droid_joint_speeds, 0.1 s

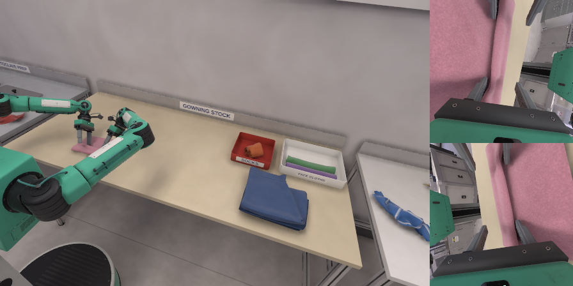R joints 94 18 -110 68 -35 94 -43, 570 -52 48, -69 26 -67, 70 4 -71, 64. L joints 93 27 -107 76 -38 91 -39, 559 96 48, -66 -33 -67, -70 -3 71, 64. Torso joints 530. Base. Camera -225 -852 901, 76 18 -62, 28 -96 7

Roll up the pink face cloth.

[0.30, 0.22, -0.01, 0.56, -0.45, -0.65, 0.05, 0.42, 0.33, 0.15, -0.11, 0.47, -0.42, -0.56, 0.08, 0.42, 0.005, 0.000, 0.000, 0.00]
